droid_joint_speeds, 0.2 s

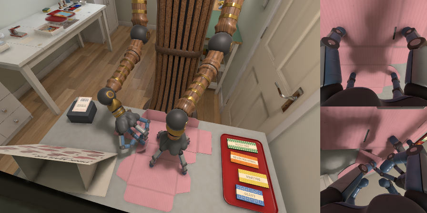R joints -25 13 33 69 38 -71 -84, 695 -68 52, 29 64 -72, 30 65 70, 15, tips 0 0 179, 34 0 132, 0 34 132, -34 0 132. L joints -3 29 -22 52 11 -79 -24, 703 79 17, 0 0 -100, -71 71 0, 195, tips 0 110 179, 110 0 179, 0 -110 178, -110 0 179. Torso joints 616. Base. Camera 1044 72 751, -65 -11 -75, -21 98 3

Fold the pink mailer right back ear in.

[-0.19, 0.16, 0.25, -0.42, -0.07, 0.18, -0.28, 0.90, 0.000, -0.010, 0.006, 0.000, 0.000, 0.000, 0.000, 0.000, 0.000, 0.000, 0.000, 0.000, 0.00, 0.00, 0.00, 0.01, 0.00, 0.00, 0.00, 0.05, 0.000, 0.000, 0.000, 0.000, 0.000, 0.000, 0.000, 0.000, 0.000, 0.000, 0.000, 0.000, 0.001, 0.000, 0.000, 0.00]
